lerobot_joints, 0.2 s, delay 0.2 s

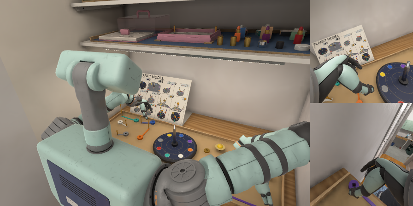R joints 98 68 -125 105 -118 110 6, 361 -422 69, 13 -45 -88, -96 -28 0, 36, tips 13 6 104, 12 73 105, 5 37 62. L joints 39 50 -17 123 80 -104 102, 491 187 192, 9 -43 -90, -98 -20 0, 36, tips 13 -6 104, 12 -72 105, 5 -36 62. Torso joints 300. Base. Camera -220 -345 737, 72 50 -48, 54 -84 -6
{"right_j1.pos": 97.9, "right_j2.pos": 68.1, "right_j3.pos": -124.7, "right_j4.pos": 104.8, "right_j5.pos": -118.3, "right_j6.pos": 109.9, "right_j7.pos": 5.8, "right_grip.pos": 45, "right_thumb_x.pos": 12.9, "right_thumb_y.pos": 6.0, "right_thumb_z.pos": 104.3, "right_index_x.pos": 12.5, "right_index_y.pos": 72.6, "right_index_z.pos": 104.9, "right_middle_x.pos": 5.2, "right_middle_y.pos": 36.7, "right_middle_z.pos": 62.3, "left_j1.pos": 38.5, "left_j2.pos": 49.8, "left_j3.pos": -16.7, "left_j4.pos": 122.7, "left_j5.pos": 80.0, "left_j6.pos": -103.5, "left_j7.pos": 102.1, "left_grip.pos": 45, "left_thumb_x.pos": 12.9, "left_thumb_y.pos": -5.6, "left_thumb_z.pos": 104.4, "left_index_x.pos": 12.1, "left_index_y.pos": -72.1, "left_index_z.pos": 105.2, "left_middle_x.pos": 5.1, "left_middle_y.pos": -36.1, "left_middle_z.pos": 62.1, "t1.pos": 299.5, "forward.pos": 0.0, "left.pos": 0.0, "turn_left.pos": 0.0}

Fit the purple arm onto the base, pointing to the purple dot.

{"right_j1.pos": 93.7, "right_j2.pos": 67.1, "right_j3.pos": -123.8, "right_j4.pos": 101.9, "right_j5.pos": -117.8, "right_j6.pos": 107.2, "right_j7.pos": 7.7, "right_grip.pos": 45, "right_thumb_x.pos": 12.3, "right_thumb_y.pos": 5.7, "right_thumb_z.pos": 104.0, "right_index_x.pos": 12.4, "right_index_y.pos": 72.8, "right_index_z.pos": 104.9, "right_middle_x.pos": 5.2, "right_middle_y.pos": 36.7, "right_middle_z.pos": 62.4, "left_j1.pos": 38.5, "left_j2.pos": 49.8, "left_j3.pos": -16.6, "left_j4.pos": 122.7, "left_j5.pos": 80.0, "left_j6.pos": -103.5, "left_j7.pos": 102.1, "left_grip.pos": 44, "left_thumb_x.pos": 13.1, "left_thumb_y.pos": -5.6, "left_thumb_z.pos": 104.4, "left_index_x.pos": 12.1, "left_index_y.pos": -72.3, "left_index_z.pos": 105.2, "left_middle_x.pos": 5.1, "left_middle_y.pos": -36.1, "left_middle_z.pos": 62.2, "t1.pos": 299.5, "forward.pos": 0.1, "left.pos": 0.2, "turn_left.pos": 0.0}
